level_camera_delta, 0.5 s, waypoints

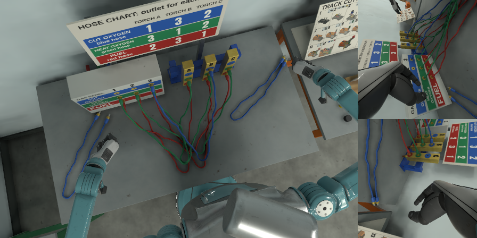R 515 1030 441, 33 65 69, -93 9 36, 10, tips 15 29 124, 15 65 125, 6 43 75. L -281 1018 109, -45 76 47, -72 0 -69, 10, tips 15 -29 124, 16 -65 125, 6 -44 74. Base. Camera 1274, 0 98 19, 100 0 0

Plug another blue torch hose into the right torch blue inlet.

R477543537502502504501t500500500i500501500m500500500 L500500500t500500501i500500500m500500500
